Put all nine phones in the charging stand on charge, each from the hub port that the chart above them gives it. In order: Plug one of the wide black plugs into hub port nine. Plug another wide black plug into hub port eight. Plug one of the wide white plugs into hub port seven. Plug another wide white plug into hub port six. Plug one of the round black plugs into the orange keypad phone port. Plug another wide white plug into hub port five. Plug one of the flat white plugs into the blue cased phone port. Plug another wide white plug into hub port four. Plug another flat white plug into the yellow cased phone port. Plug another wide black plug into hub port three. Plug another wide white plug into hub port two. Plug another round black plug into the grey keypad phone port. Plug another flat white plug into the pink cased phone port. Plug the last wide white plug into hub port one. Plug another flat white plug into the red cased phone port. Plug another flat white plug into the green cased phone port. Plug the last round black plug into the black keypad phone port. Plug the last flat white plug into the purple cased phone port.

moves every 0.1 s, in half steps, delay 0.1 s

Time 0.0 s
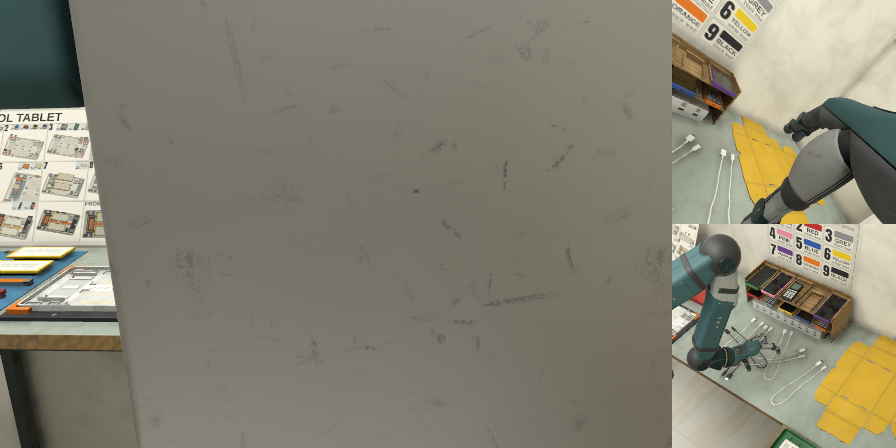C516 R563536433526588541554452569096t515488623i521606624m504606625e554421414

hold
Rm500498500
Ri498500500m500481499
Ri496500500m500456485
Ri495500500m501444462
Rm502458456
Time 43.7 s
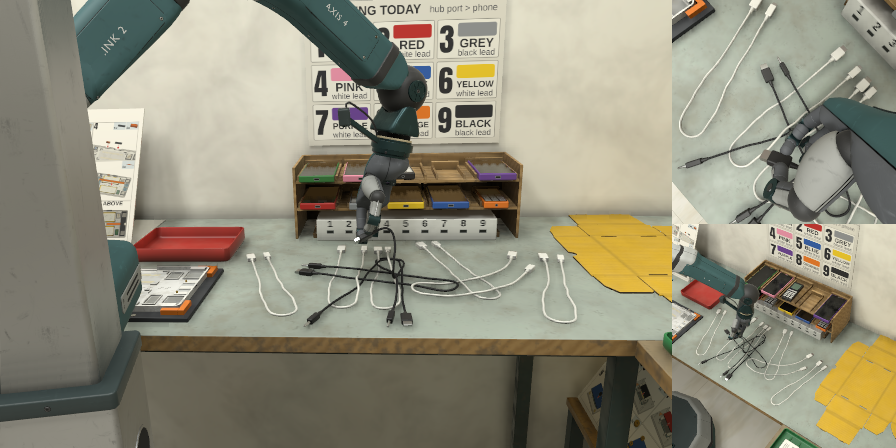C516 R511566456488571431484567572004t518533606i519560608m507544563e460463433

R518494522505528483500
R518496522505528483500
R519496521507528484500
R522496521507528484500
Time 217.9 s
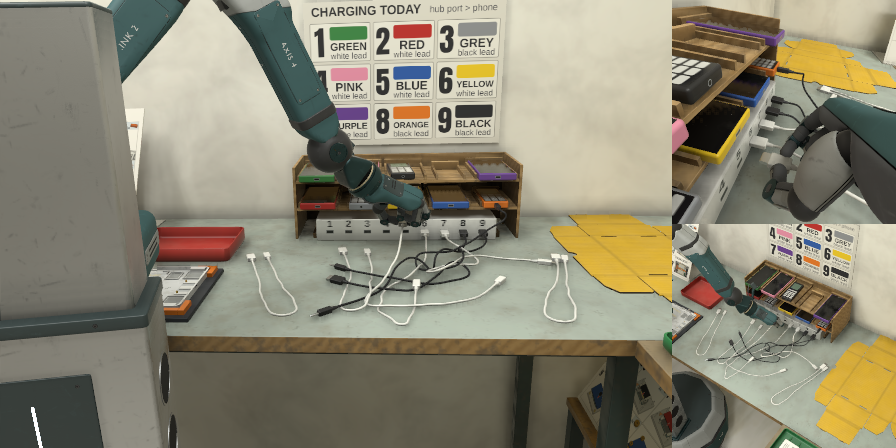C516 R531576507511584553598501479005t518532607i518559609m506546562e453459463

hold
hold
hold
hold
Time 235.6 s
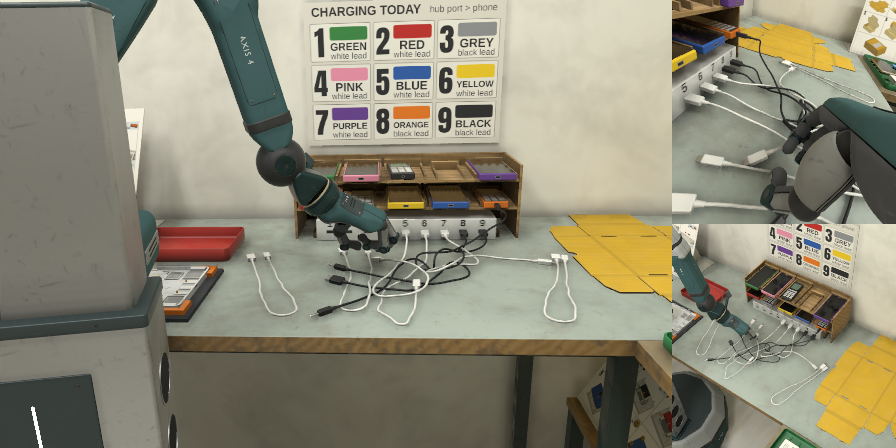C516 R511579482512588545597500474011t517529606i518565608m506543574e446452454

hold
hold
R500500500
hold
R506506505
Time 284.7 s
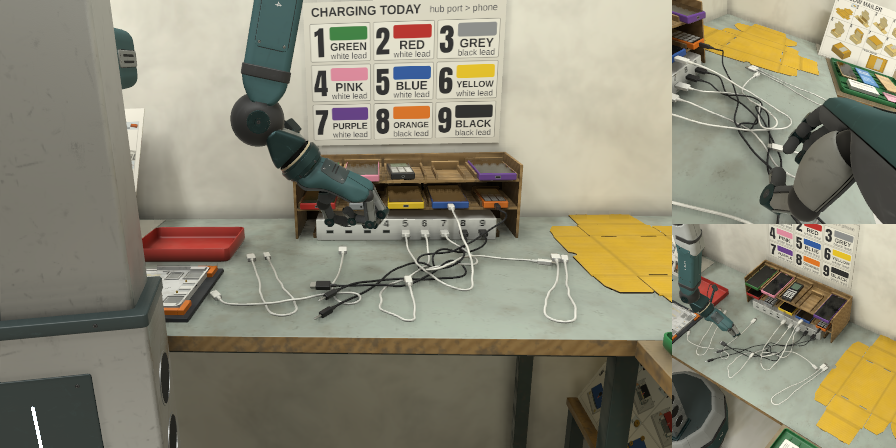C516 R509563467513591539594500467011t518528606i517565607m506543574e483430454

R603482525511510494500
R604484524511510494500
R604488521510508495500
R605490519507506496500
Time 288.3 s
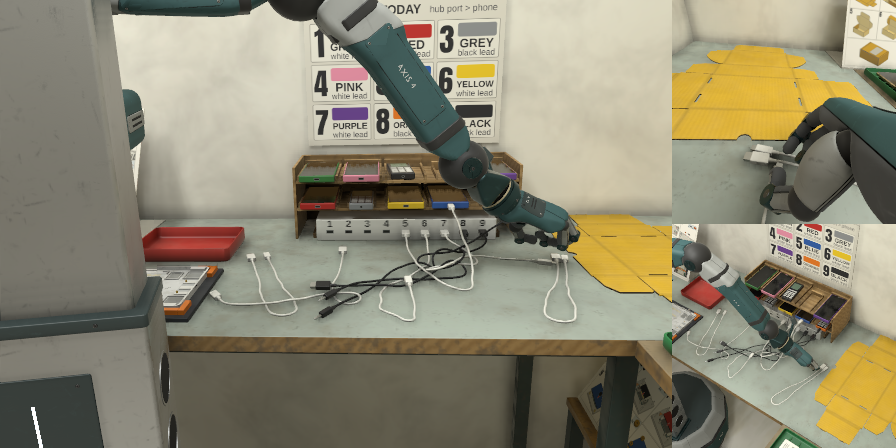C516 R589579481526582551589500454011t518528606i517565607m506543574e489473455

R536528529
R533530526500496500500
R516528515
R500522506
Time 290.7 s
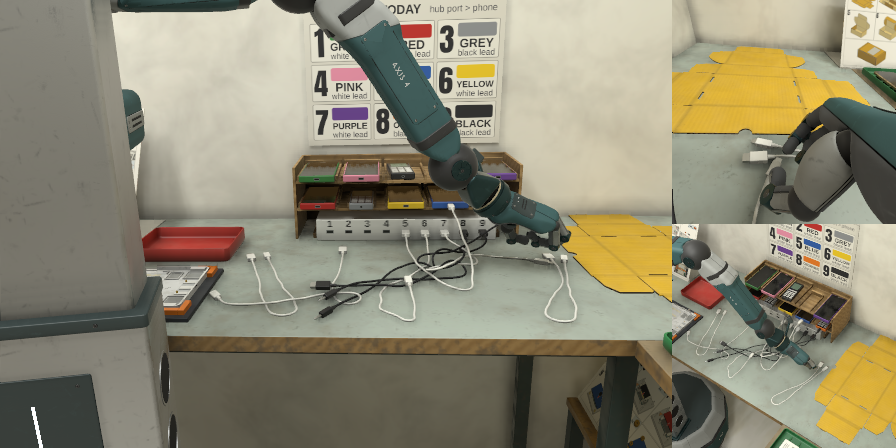C516 R585579481527582551589499454011t518529606i517565608m506543574e488471456

hold
hold
R507502504493494504500t500505500i501495500
R516506509485486508500
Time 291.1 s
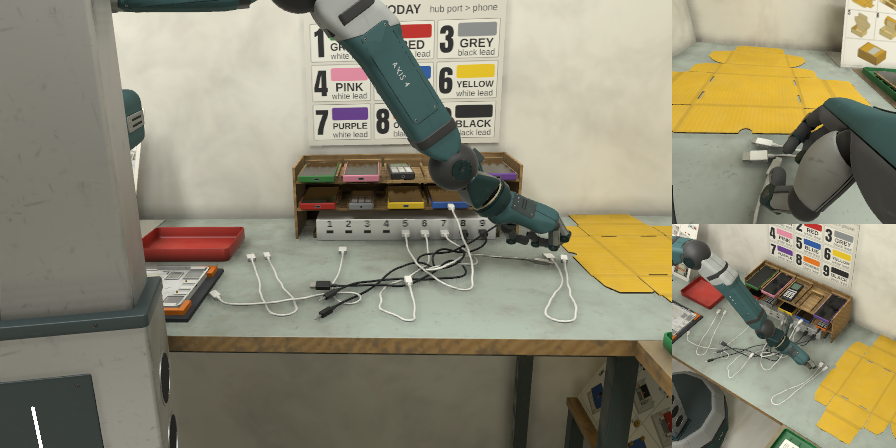C516 R585579481526582551589499455011t518529606i517565608m506543574e488471456

R517506514480482509500i501495500
R516506512479480511500i500495500
R517506511478478509500i500496500
R519506512478476506500t500502500
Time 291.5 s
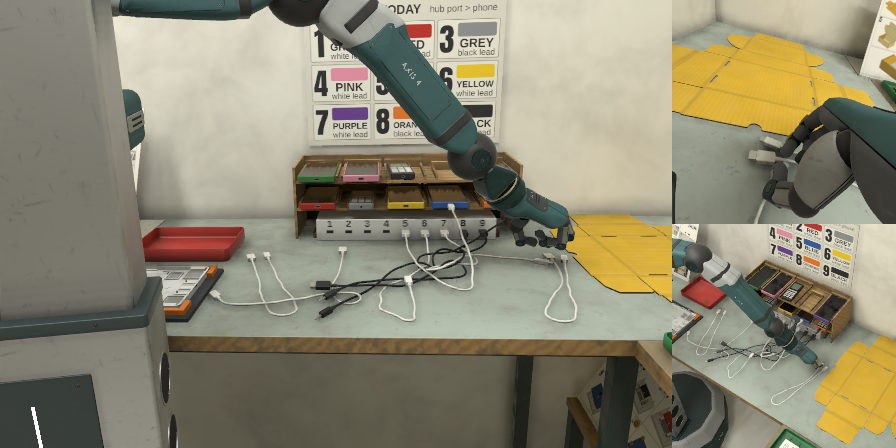C516 R588581484514590541595500467003t518534606i518559608m506543574e488475457

R520506514479476505500t499503500i500498500
R519508512479476505500t500503500
R517512511480476503500t500500499i500498499
R514516511483478501500t501503497i501495497m500500498
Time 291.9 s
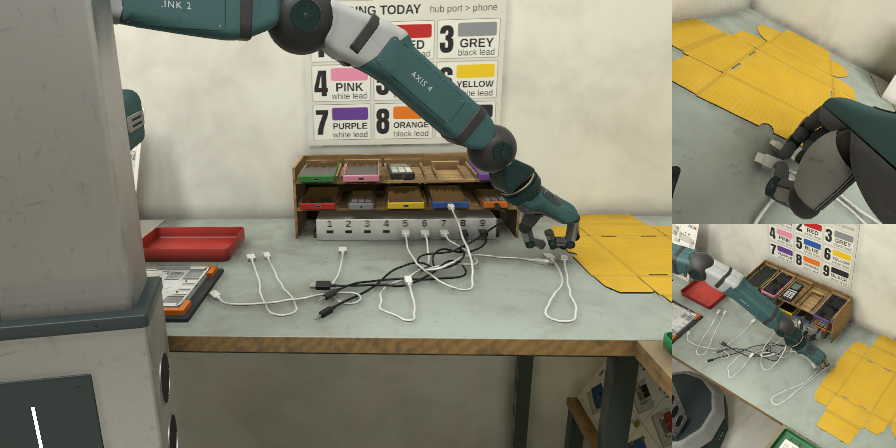C516 R592583486503596527599501485000t518536607i518557608m506543574e488484458

R509518508489486500500t500500499i500498499m500501500
R503518506t500503498i501496498m500500498
Rt500500502i500502502m500500501
R499504501t500501500i500499500
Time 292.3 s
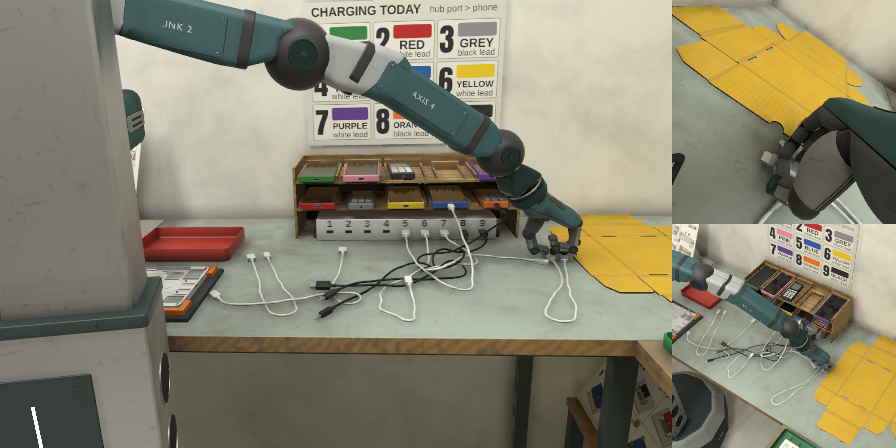C516 R594587487500598520600501494000t518538604i519553606m506544573e487497458

Rt500500502i499503502
Rm500500501
Ri499503501
R500504500i499503501
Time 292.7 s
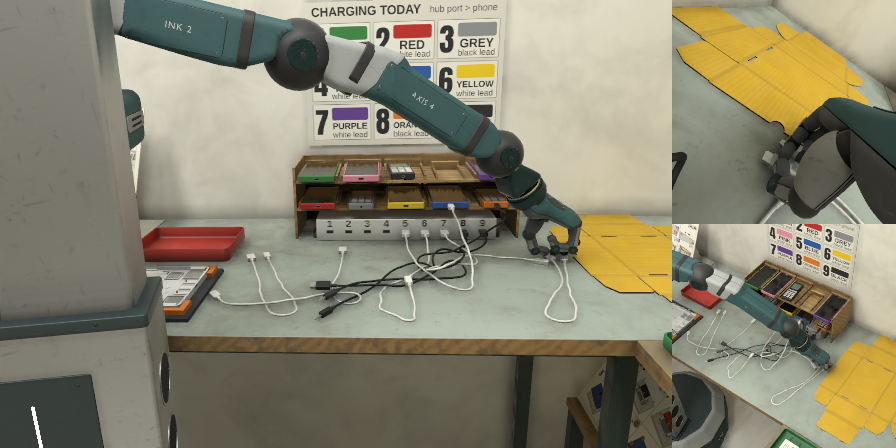C516 R594587487501598521600501494000t518538606i519555607m506543574e487497458

R499504501500500500500t499499501
R495504506497494500500
R490504513493488499500
R486506517492486500500t500498501
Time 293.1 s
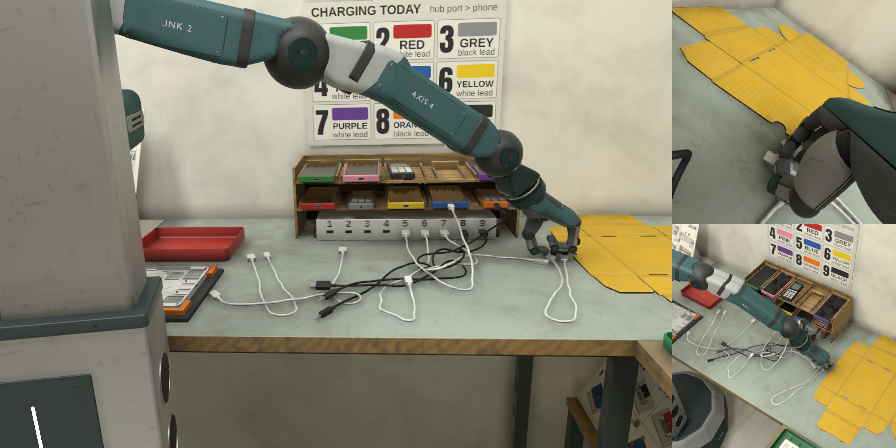C516 R593586488501598519600500496000t517539606i518557608m506543574e487496458

R484506517492486500500
R484504517492486500500
R485504516490484502500
R485504516489484500500t500501500i500500501
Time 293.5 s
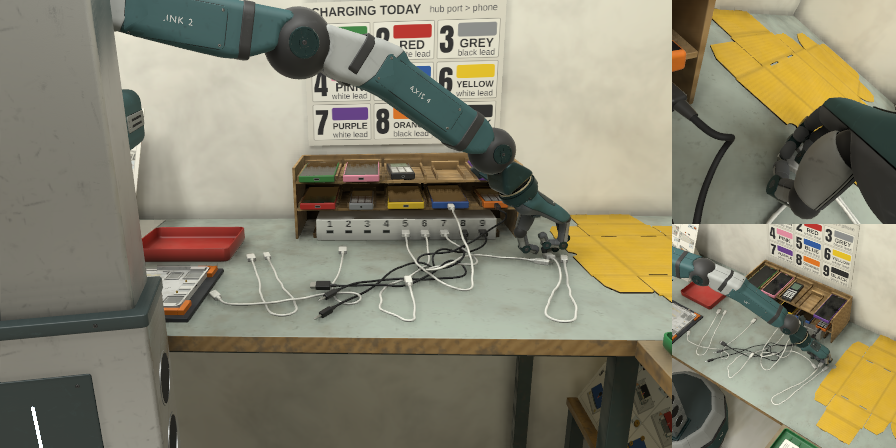C516 R590587491499599513600500507000t517537607i518557608m506543574e487493460

R486500517491486497500
R492498512496492499500i500499500
hold
hold
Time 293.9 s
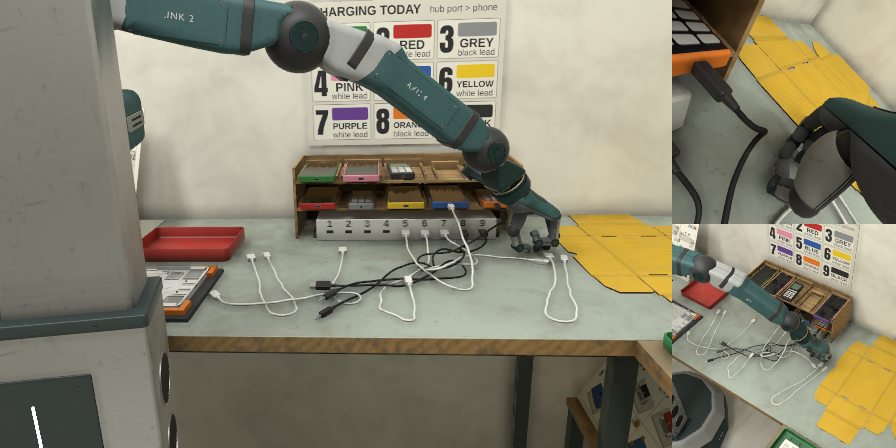C516 R588587494499600507599500515000t517538607i518557609m506543574e487491462

hold
R489484498503504500500
R476470494504508501500
R464468491504506501500
R454476490
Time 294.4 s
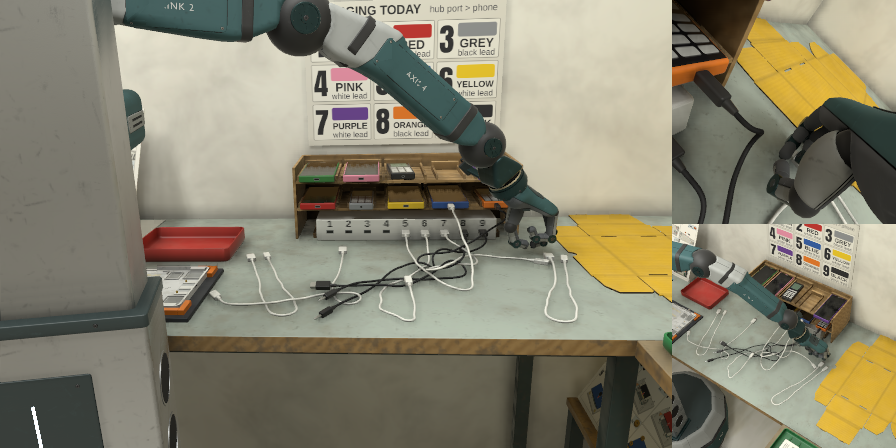C516 R587585493499600509599500514000t517538607i518557608m506543574e487482462

R453480492
R457482493
R473490497
R490496499
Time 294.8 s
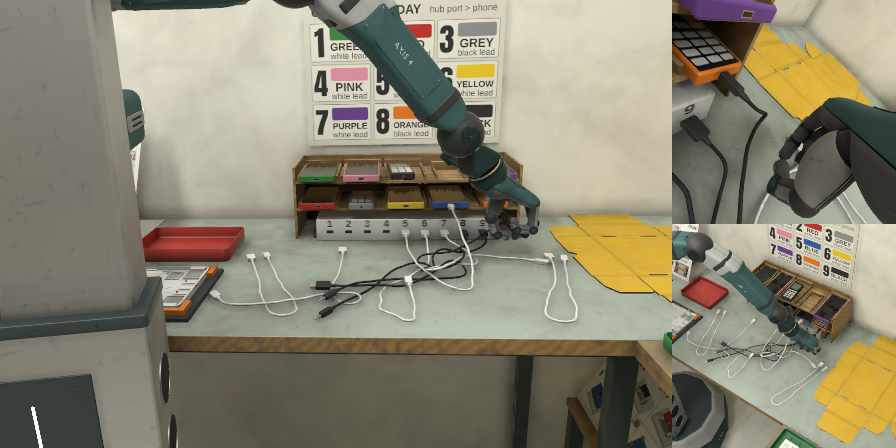C516 R576579491499599511599500512000t517538607i518557608m506543574e486467462

hold
hold
hold
Rt512504502i499509506m500500502
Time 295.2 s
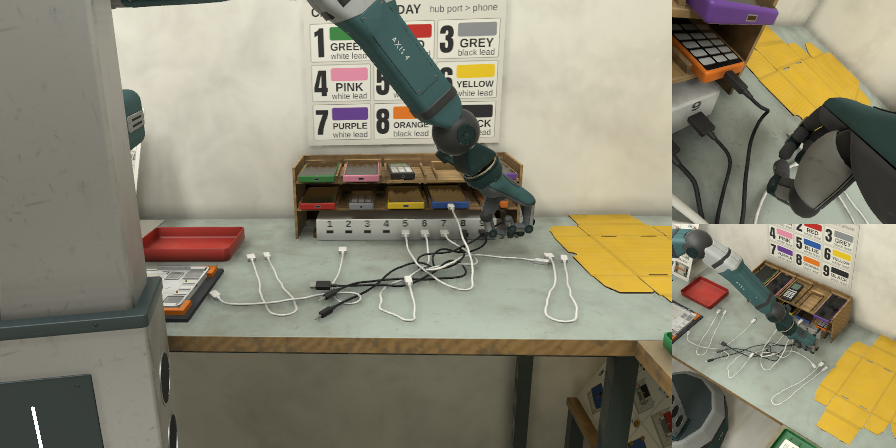C516 R575579491498599510599500512000t517538607i518557608m506543574e486466462

Rt533519499i496539511m498512532
Rt544535489i500567502m496555551
Rt535547475i505570487m495599530
Rt511549467i510549478m500598496
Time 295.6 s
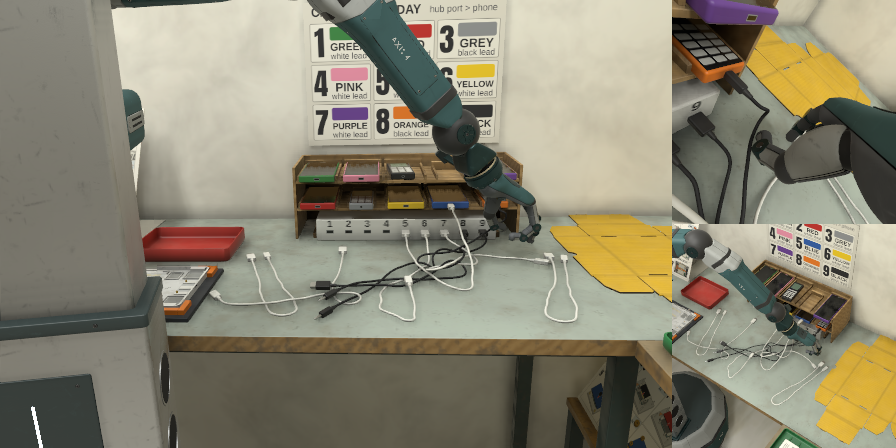C516 R575579491498599510599500512014t556560605i516607619m503571620e486466462

Rt492538472i509522484
Rt488521484i505505496m503514490
Rt493505498i499489510m501494505
Rt498486509i492460526m499457520
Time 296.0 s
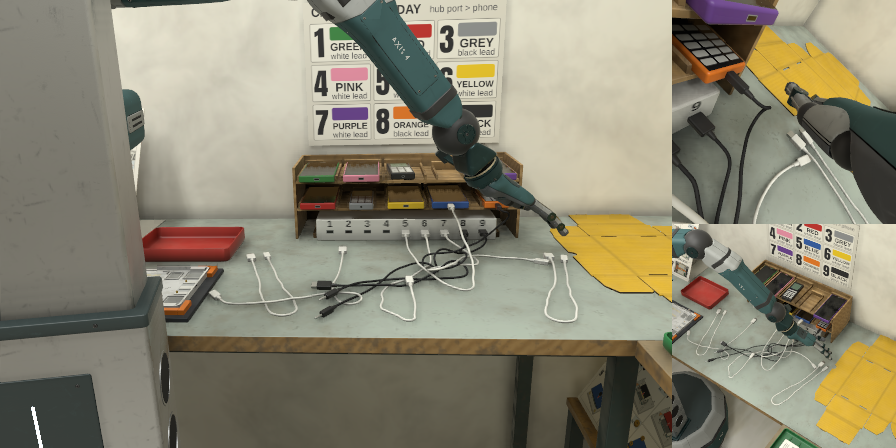C516 R575579491498599510599500512026t557604573i526641600m504648607e486466462

Rt493471514i491429526m500413502
Rt480458510i495422513m502407466
Rt469453500i499448502m503439454
Rt476467495m502480467
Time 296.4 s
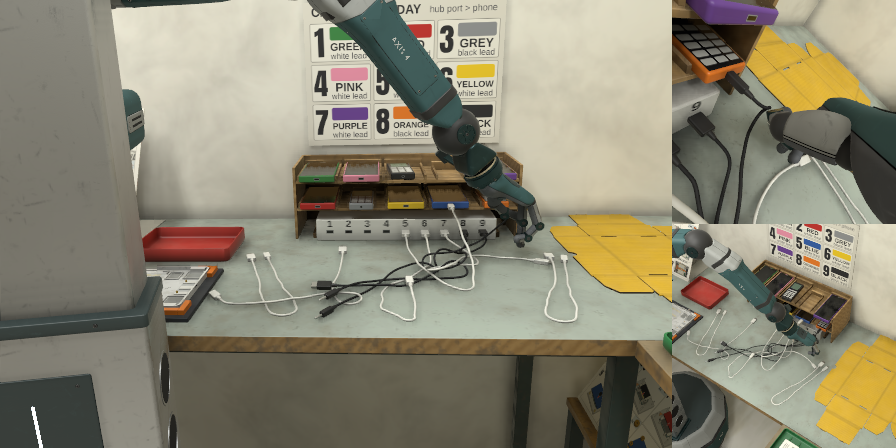C516 R575579491498599510599500512000t543572587i516565628m505552600e486466462

Rt485481495i500494498
Rt494495497m500499494
Rt496498498i500495498m500500494
R500502500t497498498i500498500
